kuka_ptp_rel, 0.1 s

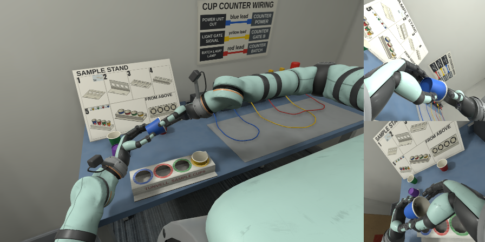R joints 81 45 -70 117 -152 56 -37, 482 84 177, -1 95 -30, 82 -17 -55, 60, tips 13 3 104, 18 76 105, 4 76 105. L joints 14 32 -12 111 131 -28 24, 482 121 164, 1 -95 31, -100 -1 0, 31, tips 13 -16 105, 17 -60 105, 4 -60 105. Torso joints 213. Base. Camera 53 185 444, 80 -31 -51, -38 -93 -4

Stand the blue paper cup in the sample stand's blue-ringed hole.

R: GRIP(57.7)
R: SET_thumb({thumb_x 0.8, thumb_y 3.1, thumb_z 0.0})
R: SET_index({index_x 0.0, index_y -2.2, index_z 0.0})
R: SET_middle({middle_x 0.0, middle_y -2.4, middle_z 0.0})
L: GRIP(16.7)
